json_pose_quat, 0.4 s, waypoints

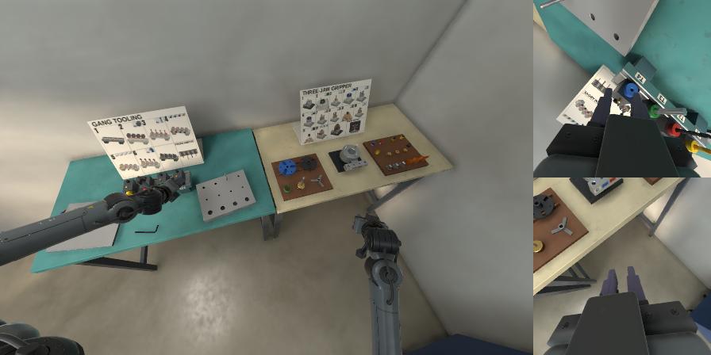R 531 -294 984, 61 -11 -79, -4 -99 11, 20. L 487 493 984, 68 22 -70, -66 60 -46, 36. Base. Head 15 60. Camera 225 17 1675, 49 13 -86, 26 -97 0
{"right": {"position": [0.531, -0.294, 0.984], "rotation": [0.058, 0.945, -0.001, 0.320], "gripper": 0.020}, "left": {"position": [0.487, 0.493, 0.984], "rotation": [0.381, -0.443, 0.808, -0.073], "gripper": 0.036}, "base": [0.000, 0.000, 0.000], "head": [0.260, 1.039]}

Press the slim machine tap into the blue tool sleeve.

{"left": {"position": [0.522, 0.447, 0.980], "rotation": [0.262, -0.591, 0.742, -0.178]}}
